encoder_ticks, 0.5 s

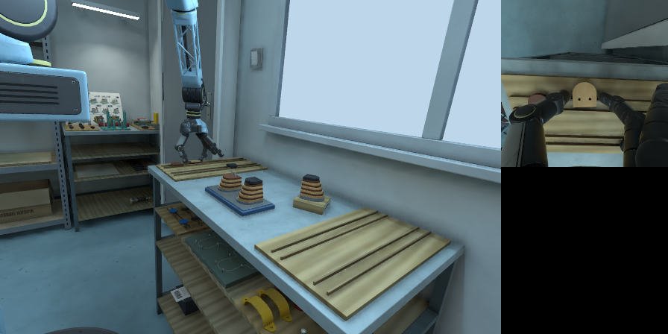R joints -31 55 10 97 -18 29 52, 598 433 33, 1 0 -100, 100 1 1, 50, tips 0 -38 176, 30 123 159, 0 36 178, -30 124 157. Torso joints 556. Base. Camera 134 -631 307, 57 78 -25, 81 -58 7
1693,2670,2167,3154,1842,2383,2645,50,0,-38,176,30,123,159,0,36,178,-30,124,157,556,0,0,2048

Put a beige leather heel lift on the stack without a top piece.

1692,2670,2166,3155,1841,2382,2645,27,0,-33,176,30,125,157,0,29,178,-30,125,158,556,0,0,2048
